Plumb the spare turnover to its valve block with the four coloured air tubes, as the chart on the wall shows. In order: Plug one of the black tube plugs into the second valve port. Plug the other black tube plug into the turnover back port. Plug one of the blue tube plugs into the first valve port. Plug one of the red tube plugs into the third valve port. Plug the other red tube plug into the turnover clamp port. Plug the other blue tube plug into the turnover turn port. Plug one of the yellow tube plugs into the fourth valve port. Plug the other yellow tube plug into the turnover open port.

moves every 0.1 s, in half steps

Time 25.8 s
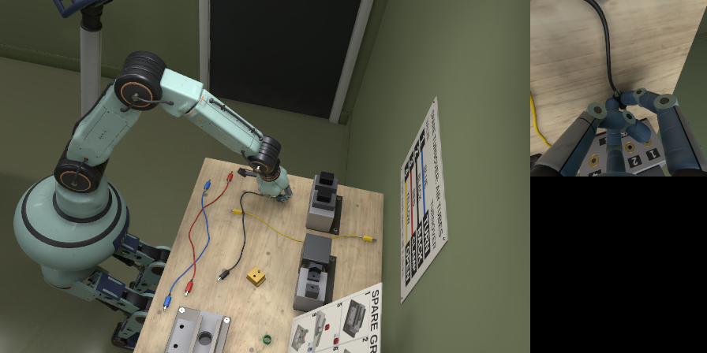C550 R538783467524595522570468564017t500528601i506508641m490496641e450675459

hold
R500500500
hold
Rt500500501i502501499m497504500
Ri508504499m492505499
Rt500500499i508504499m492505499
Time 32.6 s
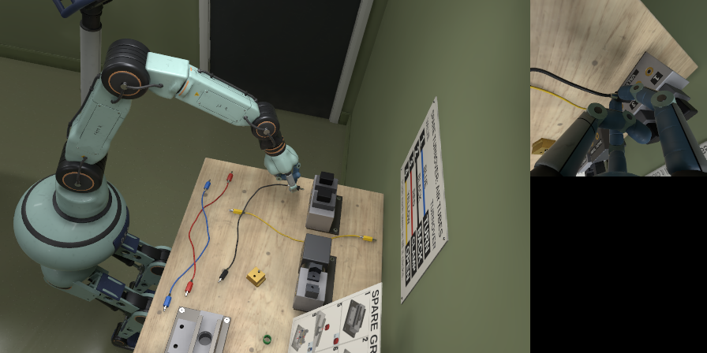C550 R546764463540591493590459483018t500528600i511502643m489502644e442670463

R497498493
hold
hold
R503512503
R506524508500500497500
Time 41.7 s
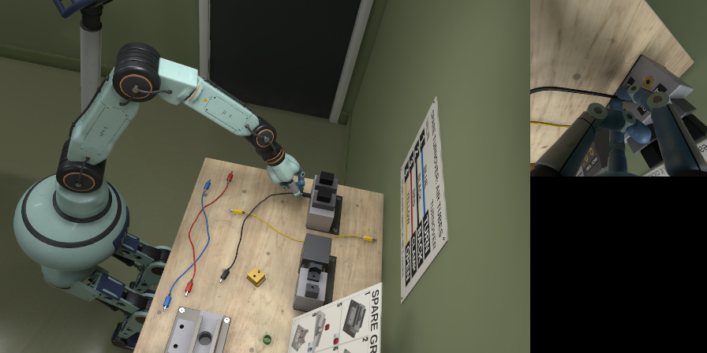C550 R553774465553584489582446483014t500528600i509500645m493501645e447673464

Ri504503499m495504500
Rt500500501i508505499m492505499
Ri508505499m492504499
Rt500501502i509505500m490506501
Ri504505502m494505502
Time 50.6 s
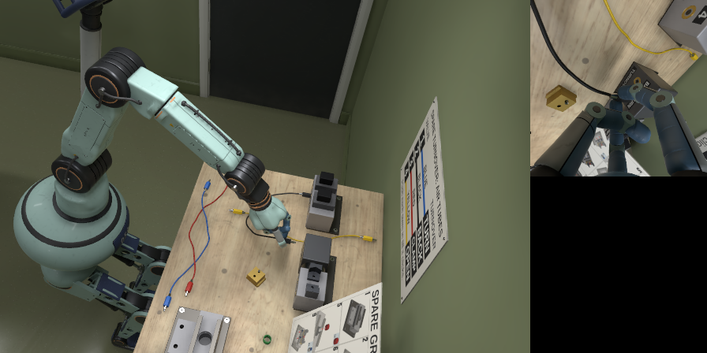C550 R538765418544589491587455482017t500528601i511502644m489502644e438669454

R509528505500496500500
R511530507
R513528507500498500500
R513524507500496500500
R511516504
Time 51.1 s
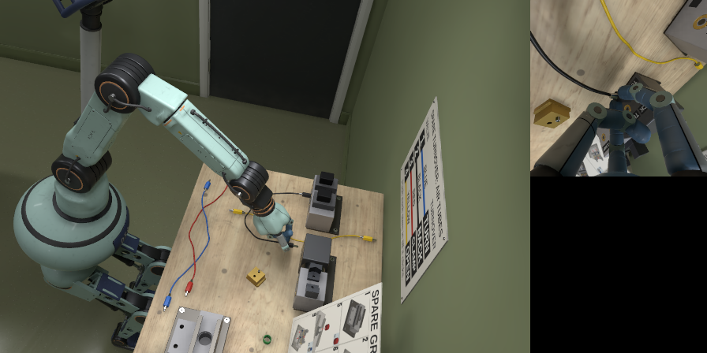C550 R541772420544589492588455485017t500528601i511502644m489502644e443672452

R508510501
R509506498
R512502498
R512498498
R512498498
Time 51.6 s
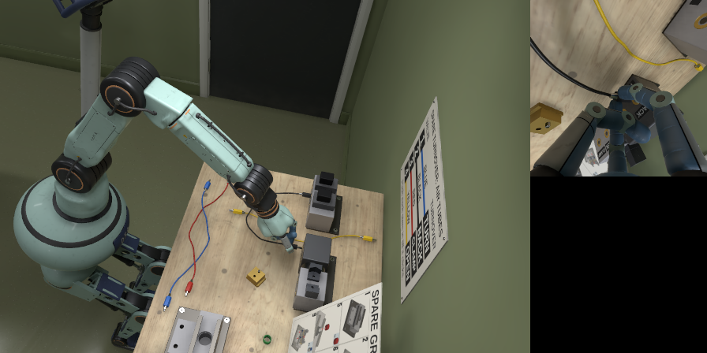C550 R544773420544589492588455485017t500528601i511502644m489502644e446673452

R513500497
R510500497
R509500498
hold
hold
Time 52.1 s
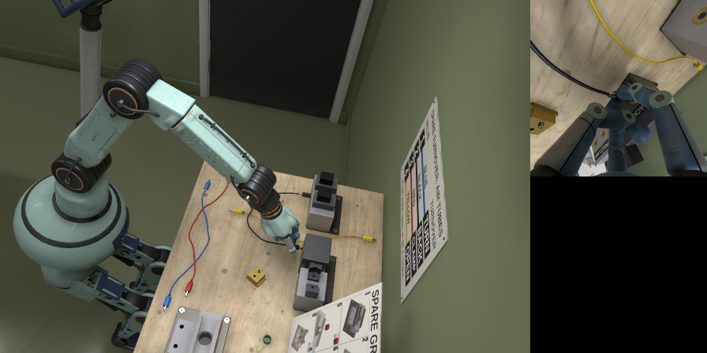C550 R546773419544589492588455485017t500528601i510500643m489500644e447674451

hold
R513498497500498497500
R520498496
R522498495
R520498496
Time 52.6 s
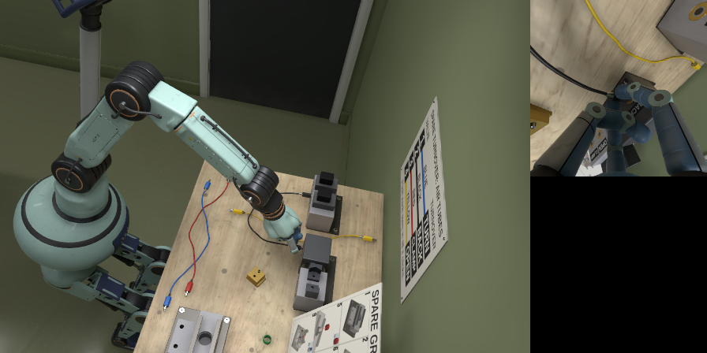C550 R548773419545589493588455485017t500528601i510497642m489497642e449675451

R513500497
R506500498
R500500500
R497500500
R498500501
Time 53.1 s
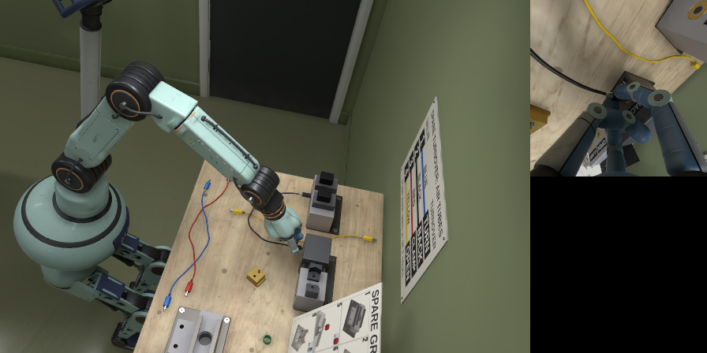C550 R548773419545589493588454485017t500528601i510497643m489497643e448675451

R500500500
hold
hold
Rt500501501i509505500m492504499
Rt500501502i508504499
Ri508504499m492504499
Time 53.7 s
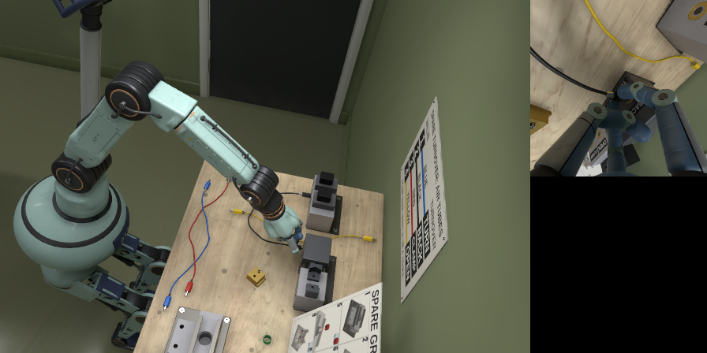C550 R548773419545589493588454486022t500528602i514501642m485501642e448675451

Rt500499499i506505502m495505502
Rt500499498i500505504m501504504
Ri495503503m505503503
Ri495502503m505502503
hold
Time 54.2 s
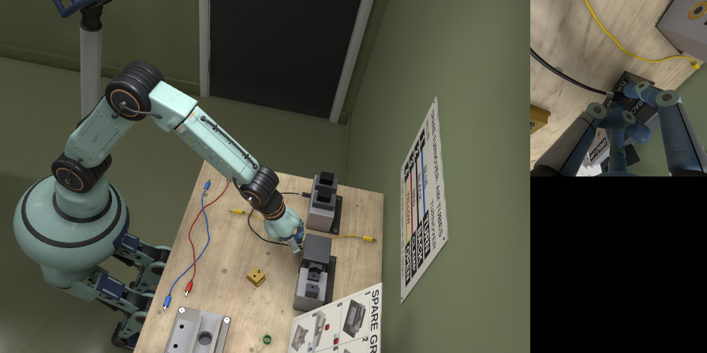C550 R548773419545589493588454486025t500528601i515507646m485506646e448675451

Rt500500501i498501501m502501501
hold
Rt500501502
hold
R498500501
R487502503499504493500
R475502504497506487500
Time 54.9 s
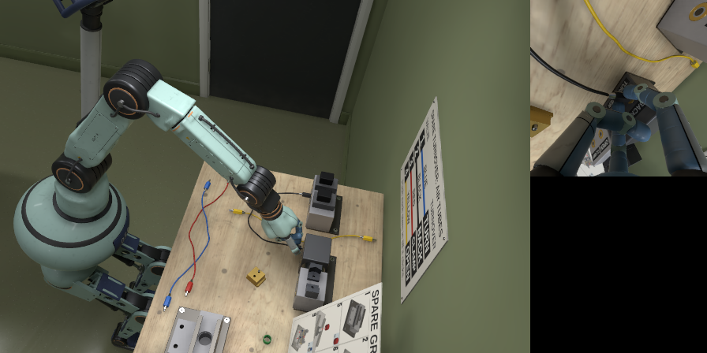C550 R546773419548587492586451484024t500529603i513508647m486507647e447674451

R471504505497506487500
R475508504497504490500
R486508501
hold
hold
hold
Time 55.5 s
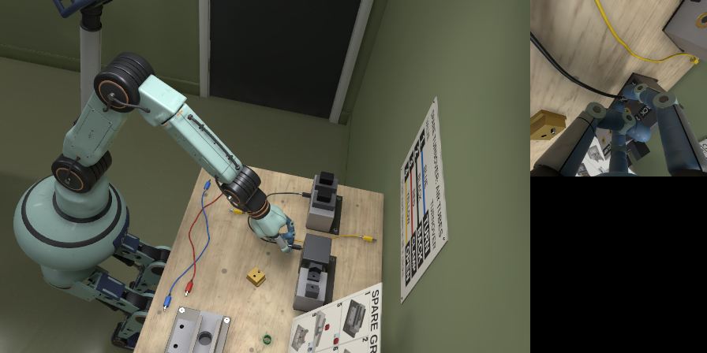C550 R542774420553584489582446483024t500529603i513508647m486507647e442671453

hold
Ri487493495m513493495
hold
Ri489494495
Ri485492491m515493491
hold
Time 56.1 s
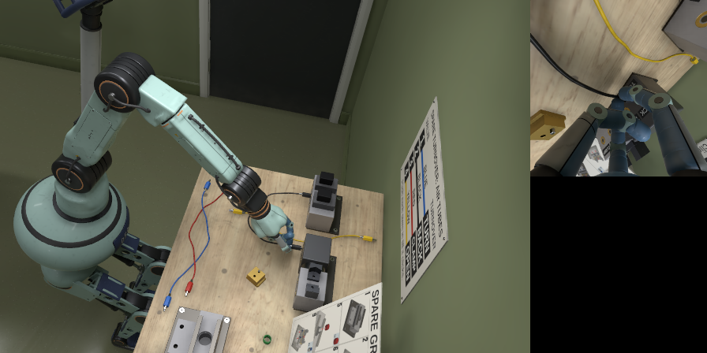C550 R542774420553584489582446483015t500529603i509503646m492503645e442671453

Rt500499498i485494491
Ri485495492
hold
hold
R512498498
R526496494
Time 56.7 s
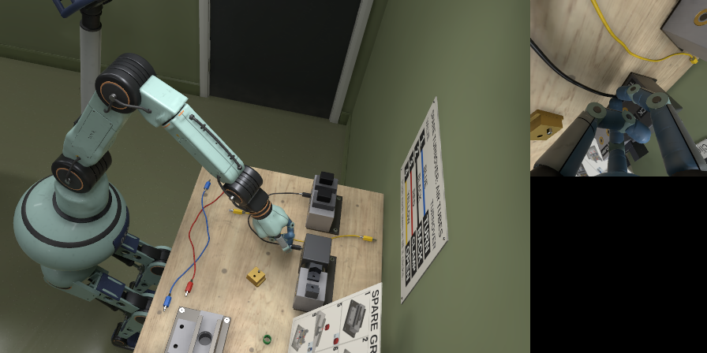C550 R544774420553584489582446483014t500528601i508498644m492498644e443672453

R532494492
R532496492t500501501i486502494
R528496493i487507496m513506496
R526496494500500497500i485507496m514506495
Rt500500499
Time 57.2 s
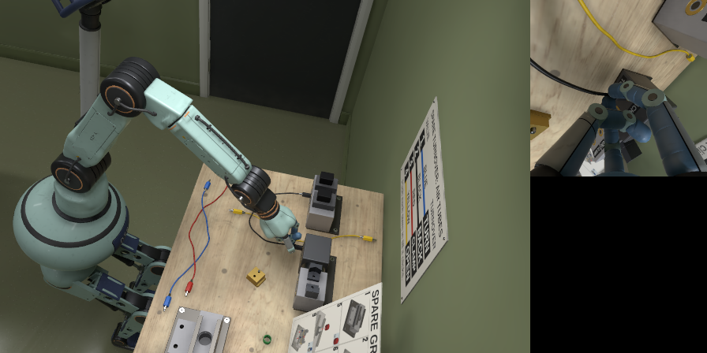C550 R548773419553584490583446483021t500529602i508489641m492489640e446673452

R515500496t500499498
R502504499t500499499
R490506500
R484508503
R481506502
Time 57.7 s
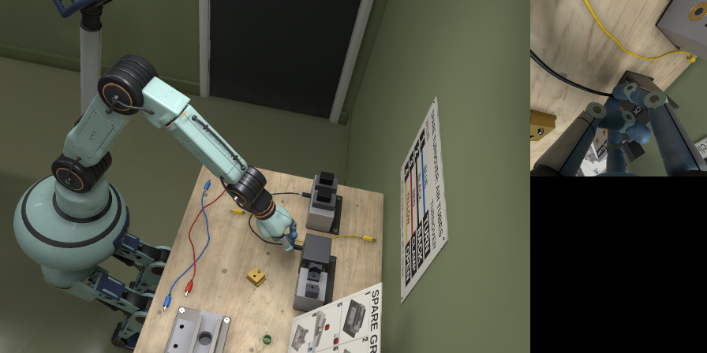C550 R545774420554584489582445483014t500528600i508497644m492497643e444672452

R488506502t500501502
R494504499i485497492m514497492
Ri484495491m515495491
hold
Rt500499498i503503499m495504500
Ri508505500m492505500
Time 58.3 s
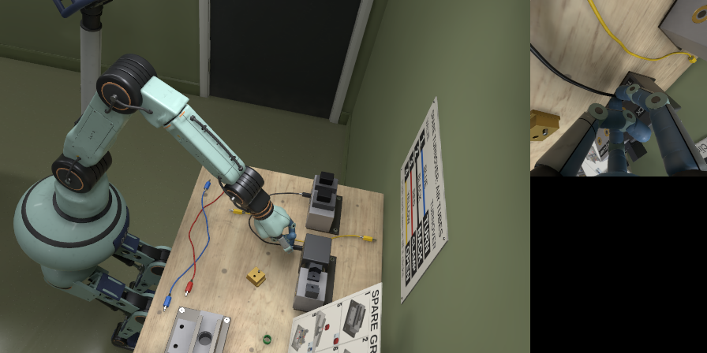C550 R544774420554584489582445483015t500529602i509500645m491500644e444672452

Rm492505499
Ri508504499m491505500
Ri506505501m494505502
Rt500500501i502504502m498504503
Ri499503502m501503502
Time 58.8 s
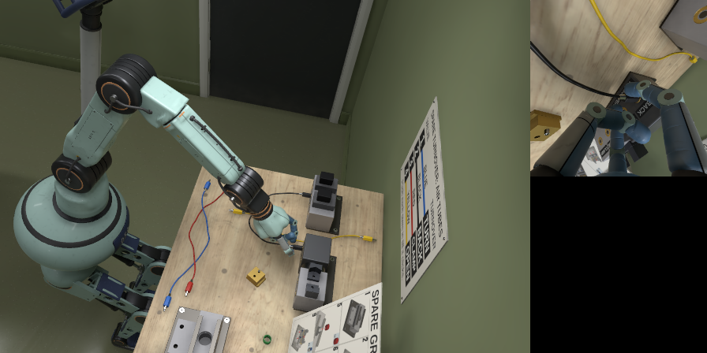C550 R544774420553584489582445483030t500528601i519507645m481508645e443672452

Rt500501502i498502501m502501501
hold
Rm501500501
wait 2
R490476503500496500500
R475454507500490500500
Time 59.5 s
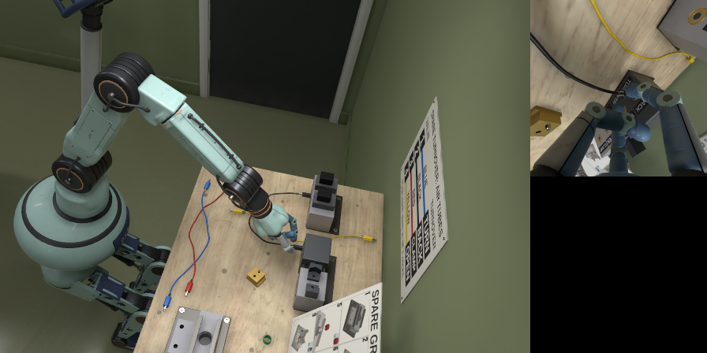C550 R543771420554584490582445485029t500529603i517509646m483509647e442671453

R454444522498478501500
R438450537500464503500
R427466549500454503500
R422480556500446503500
R421490561500442503500
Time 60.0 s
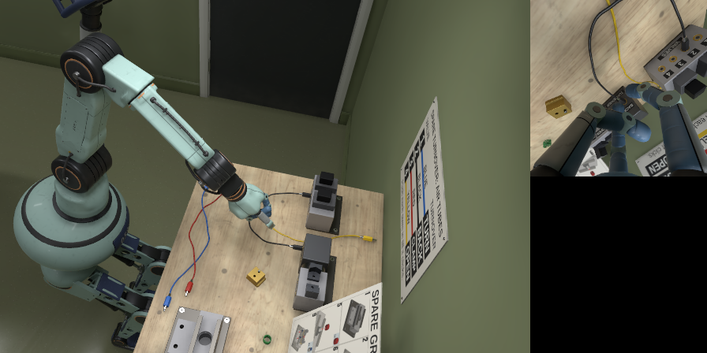C550 R524761432553584510583446517029t500529603i517509646m483509647e425664459

R421496564501442504500
R422500563501442504500
R423502564500442503500
R422504566500440503500
R423506564498442504500
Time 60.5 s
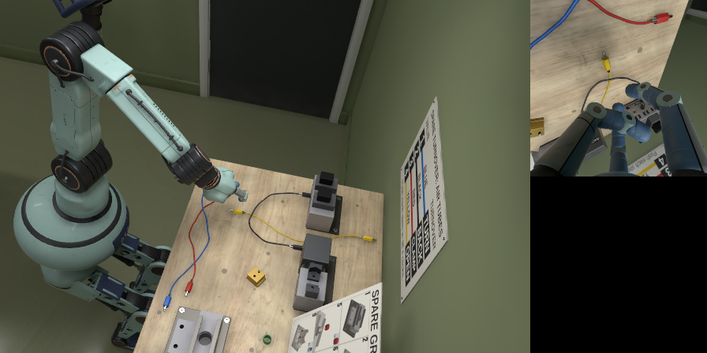C550 R503761450539585534563448557029t500529603i517509646m483509647e414662464

R423508564498442504500
R425510566498440504500
R428516566500440503500
R432526562500444503500
R458534544500462503500
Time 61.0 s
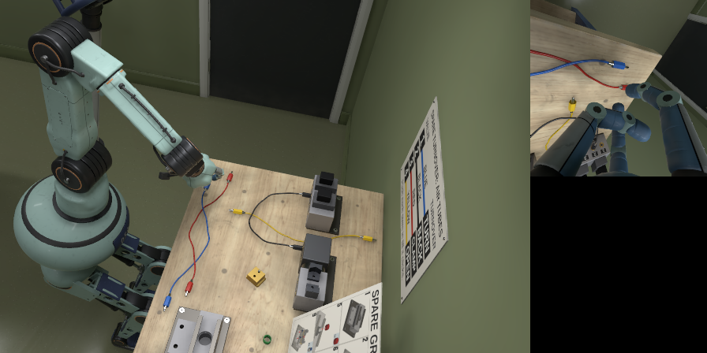C550 R484765467517587547527450582029t500529603i517509646m483509647e408661466

R485534523500480503500
R498522507
R498508501
hold
hold
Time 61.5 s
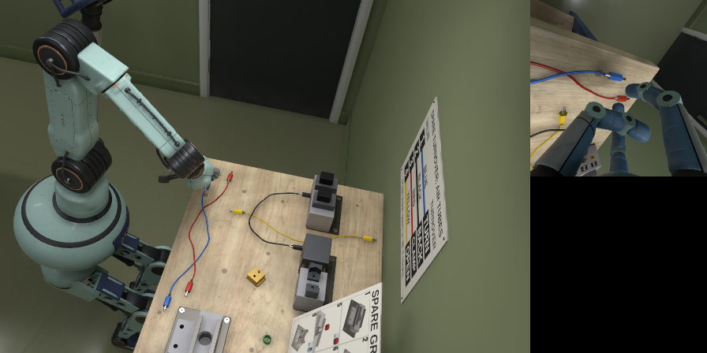C550 R483769469514587548524450583029t500529603i517509646m483509647e410661465

R503512503
R504524505
R502536506
R502544506500498500500
R502546506
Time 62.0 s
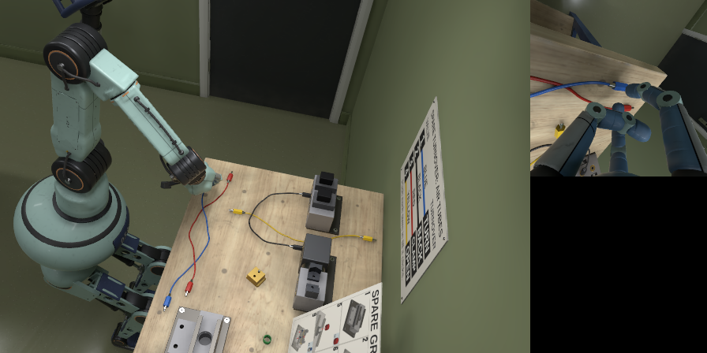C550 R483776470513587548523450584029t500529603i517509646m483509647e416662463

R502544506500500500500
R501532504
R500516503
hold
hold
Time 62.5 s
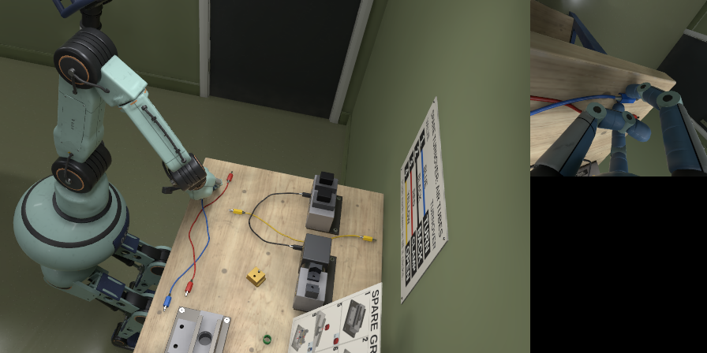C550 R484783471513587548523450583029t500529603i516510646m483510647e422663461

R501504502i500500501m501500500
hold
R501502502m502500499
R500498500i501499501
R500494500
Ri502499501m500500501
Ri500500499m499500501
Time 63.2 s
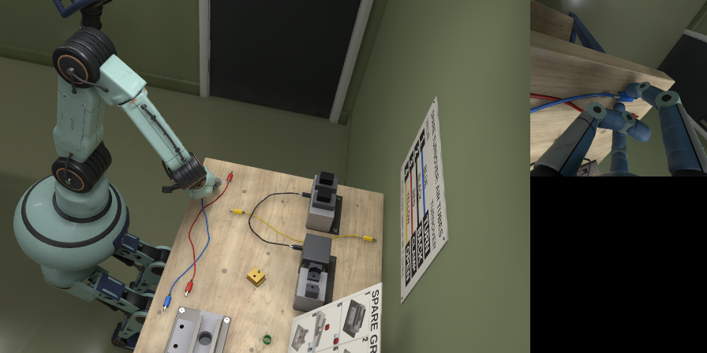C550 R484782471513587548523450584029t500529603i517509647m484510647e421663461

hold
hold
Ri489495498m510493498
Ri483491491m517490491
Ri483491490m517490490
Ri483492489m517492489
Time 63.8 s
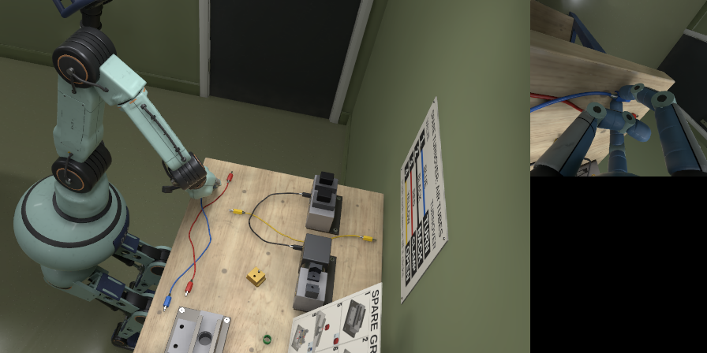C550 R484782471513587548523450583018t500529603i511502644m489502644e421663461

Ri482495489m519496489
Ri480498489m519498489
Ri480499489
Rt500499498
hold
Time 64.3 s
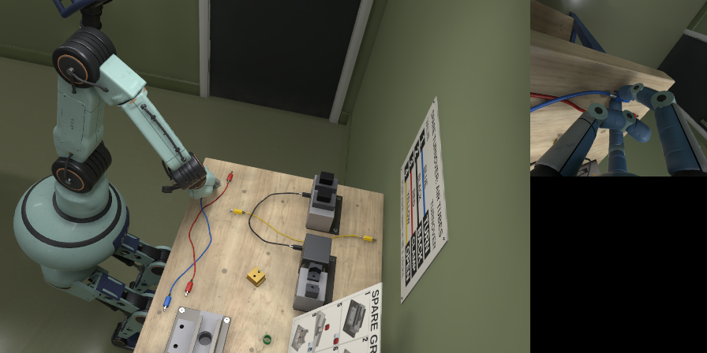C550 R484782471513587548523450584017t500528601i511502644m489501644e421663461

hold
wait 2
R499478498500504500500
R499452496500508500500
R506432495500516500500
R517424496498528501500
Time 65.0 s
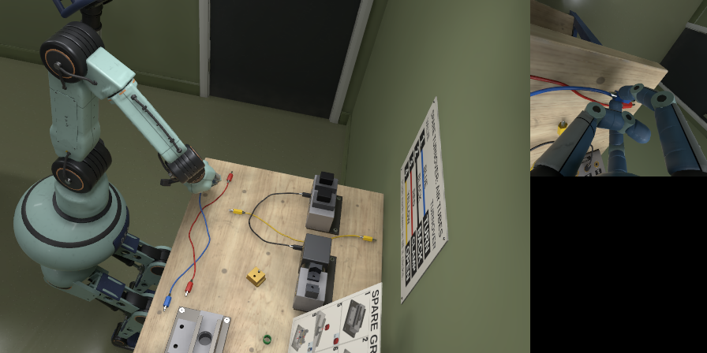C550 R484773470517587547529450582017t500528601i511503644m489501644e412662464

R543434499498542501500
R565450501498554501500
R582470503498560501500
R589482505500562500500
R587492506500562500500
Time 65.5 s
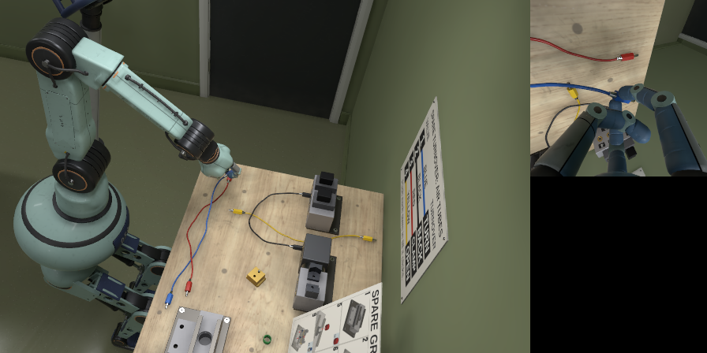C550 R502762470534588532565453560017t500528601i511503644m489501644e407661464

R587496506498562501500
R589500508498560501500
R593500510500562500500
R593500510500560500500
R593502507501560502500
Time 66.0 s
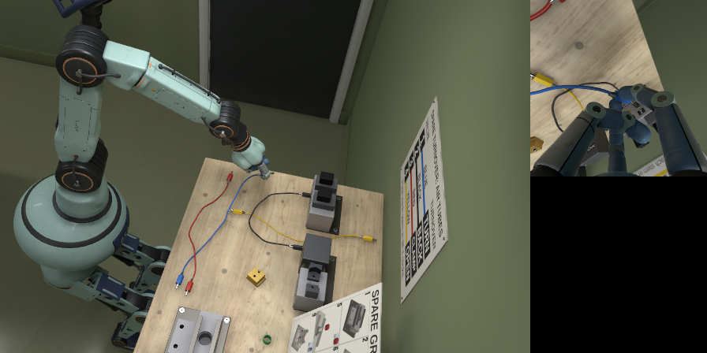C550 R527761471544589508588455516017t500528601i511503644m489501644e423663462

R591508504501556502500
R587510502500548500500
R568514499500534500500
R543514496500516500500
R519508495499506498500
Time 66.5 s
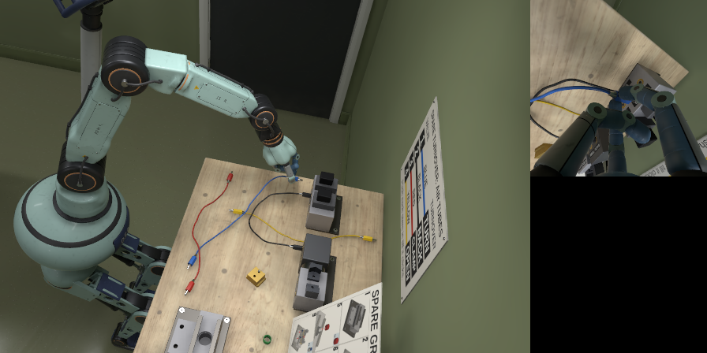C550 R546764471542590493589457483017t500528601i511503644m489501644e441670465

hold
R499502498
hold
hold
R500500500
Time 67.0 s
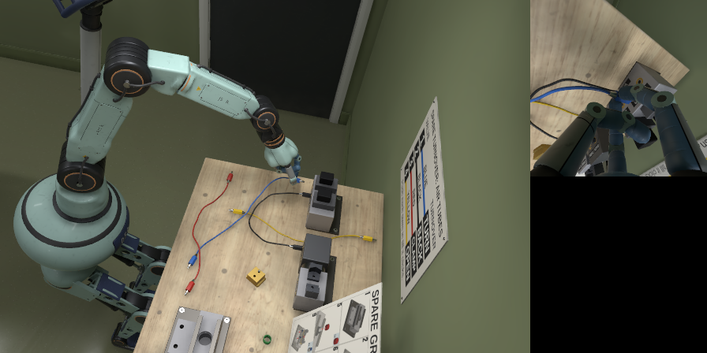C550 R547764471543590492588456483017t500528601i511503644m489501644e442670465

R501502502501500502500
R506508501501498504500
R511516501502494509500
R515526506502492512500
R518528509502492512500
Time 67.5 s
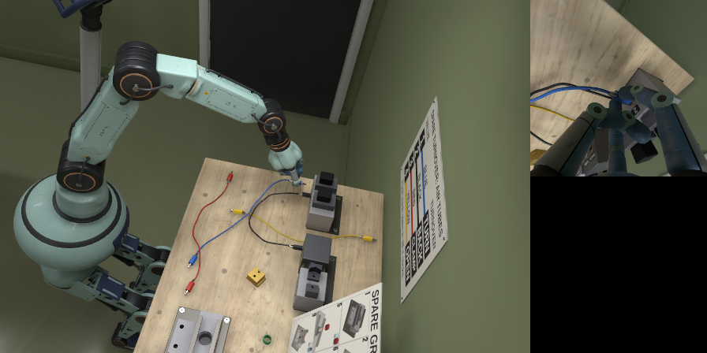C550 R549769472537593495592463486017t500528601i511503644m489501644e447673465

R518528509502492512500
R515522506502492509500
R513514503501494507500
R511506501
R512504498
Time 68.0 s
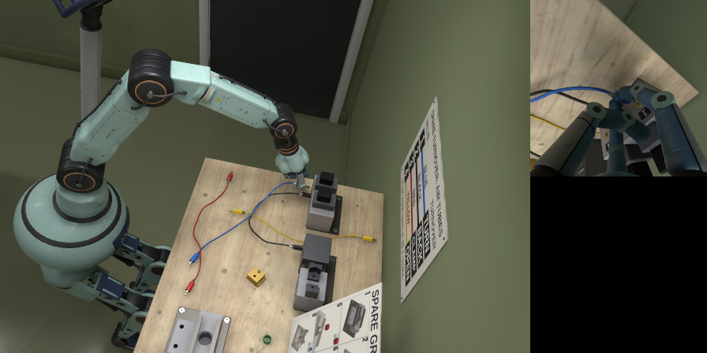C550 R553773473531595497595469491017t500528601i511503644m489501644e454677466

R513502497500500500500
R513500497
R512500498
R510500497
R509498498
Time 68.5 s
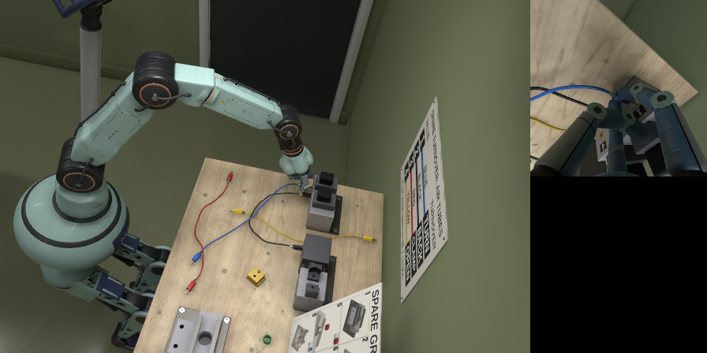C550 R556773472531595497595469491017t500528601i511502643m489500643e457679466

R506498498
hold
hold
hold
R512500498
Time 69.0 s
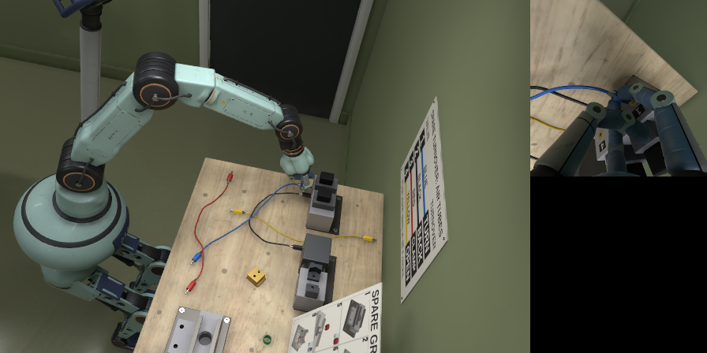C550 R556773472531595497595469491017t500528601i511501643m489499643e457679466

R520500496
R522500495
R519500495
R513500497
R504500499
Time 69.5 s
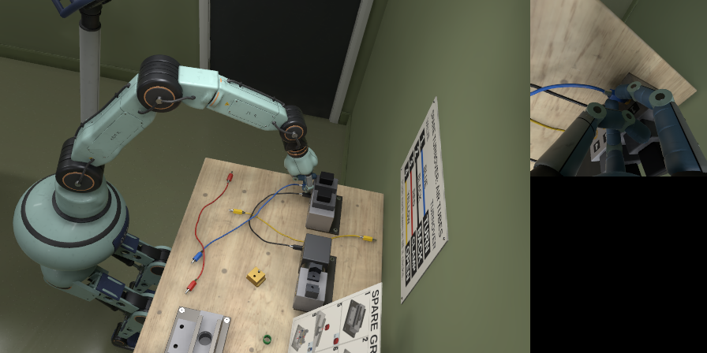C550 R559773472531595497595469491017t500527601i511497642m490495642e459681466

R500500500t500500496
R497500500t500500497
R497500500t500500501
Rt500501504i480501490
Rt500501504m519501490
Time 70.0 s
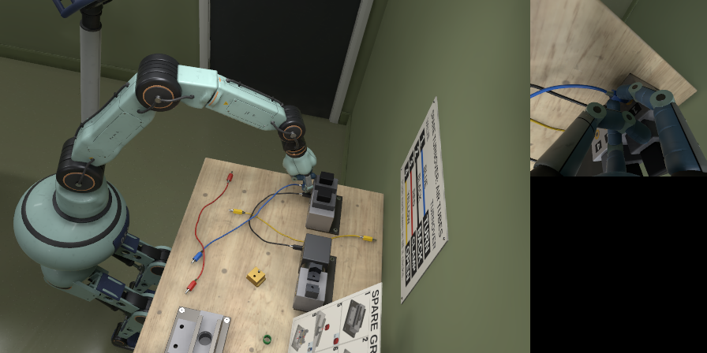C550 R558773472531595497595469491017t500528601i511500643m490498642e458680466

hold
Rt500500499i500503498m499503499
Rt500499498i508505499m492505499
hold
Ri509505499m490505501
Ri502504503m497505504
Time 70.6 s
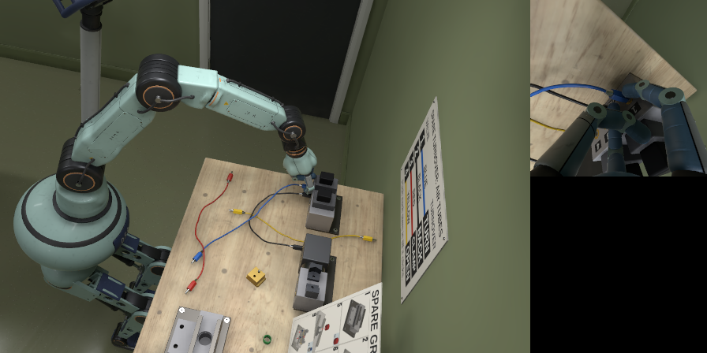C550 R558773472531595497595469491027t500528600i518504641m483502641e458680466

Rt500500501i496502503m504504503
Rt500501502m512503501
Ri496499502m513504501
Rm513504500
Rm506504502
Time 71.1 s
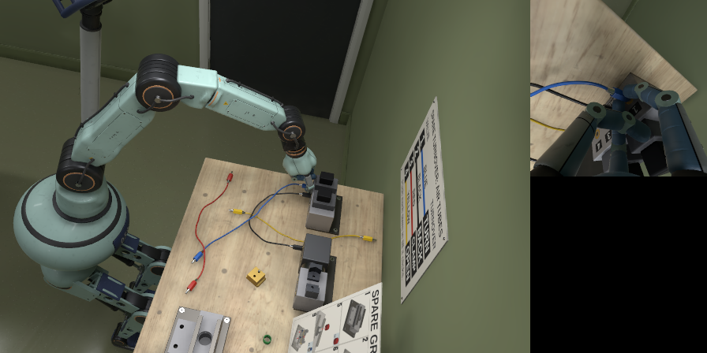C550 R558773472531595497595469490021t500529602i515506646m491506645e458680466

Rm499504502
Ri498499499m493504501
Rt500499499m490502499
R500502503499500498500t500499498m489500499
R485504504496506483500i500501500m489499499
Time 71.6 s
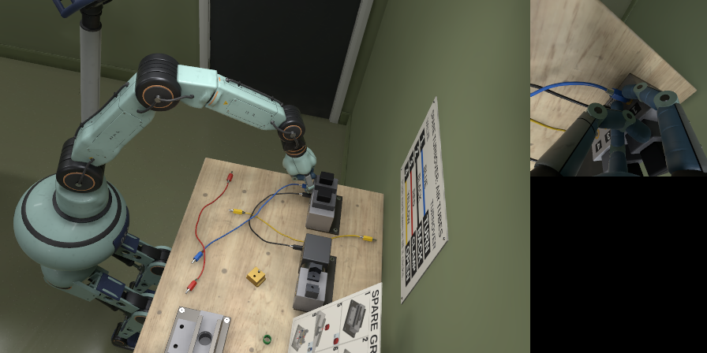C550 R558773472532595497594468491024t500528601i514506645m484505645e458680466

R472504507495512468500i501500500m491501499
R466506509495512465500i501500500m495500500
R472510510497510471500t500500501m499500503
R485510507500504484500t500501502m509498502
R495504504i499501501m508501502
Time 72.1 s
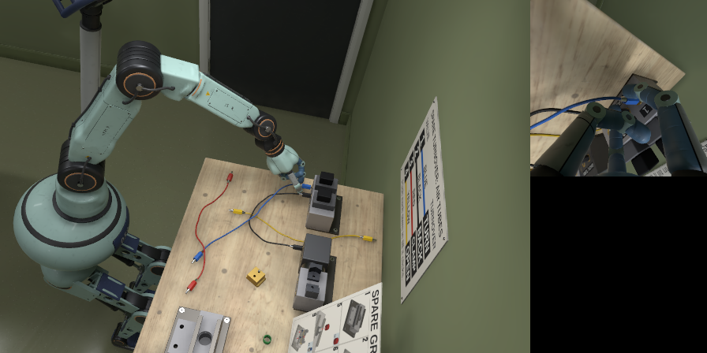C550 R552775474553584490583446485027t500528601i515506645m480506646e447673467

hold
Ri499501501
hold
hold
Ri487493495m514494494
hold
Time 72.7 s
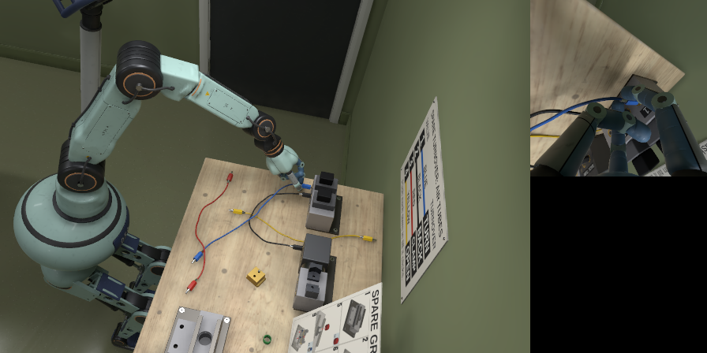C550 R552775474553584490583446484017t500529602i509504645m490505645e447673467

Rm515493493
Ri486494492m516494491
Ri484494491m516494491
Rt500499499i482495490
Rt500499498i481496488
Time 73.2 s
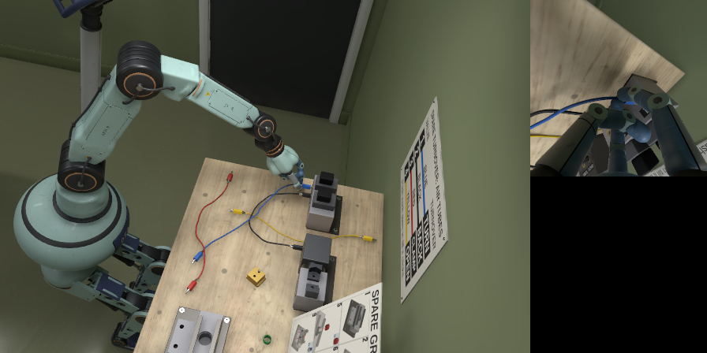C550 R553775474553584490582446484014t500528601i507502645m491503645e448673467

Ri480497488
Ri480499488
hold
hold
hold
R512498498
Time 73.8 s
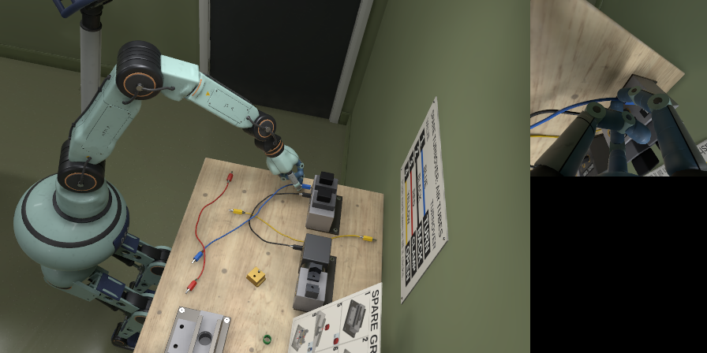C550 R552775474553584490582446484014t500528600i507503645m490503646e448673467

R525494496
R532492495
R533492494
R529494495t500500499i492507500
R525498496499500498500i490511501
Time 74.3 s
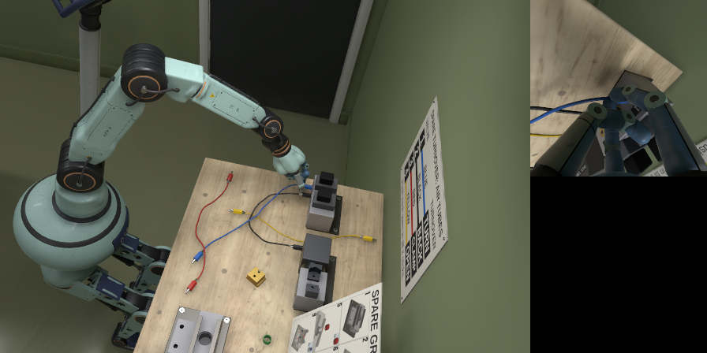C550 R557773473553584490583447484018t500528600i505493640m489491642e451675467

Ri491511502
R514500499t500500501i491511502
R504502499500500497500i491511503
R493506503t500501502i492512502
R485508504
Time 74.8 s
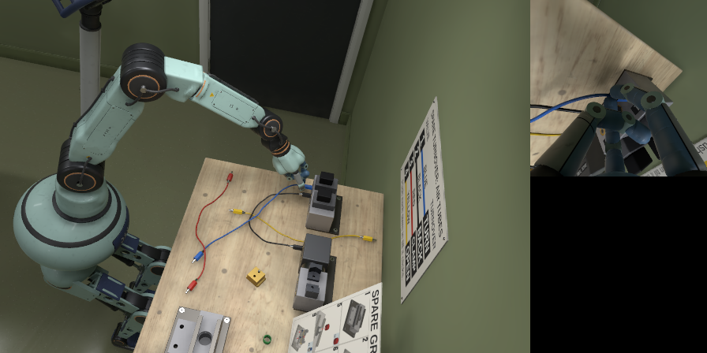C550 R556773473553584490583446484016t500528601i507494644m490494643e450674467

R484508505
R490506503t500500501i491508496
Rt500499499i489509495
Ri486508493
Ri481505491
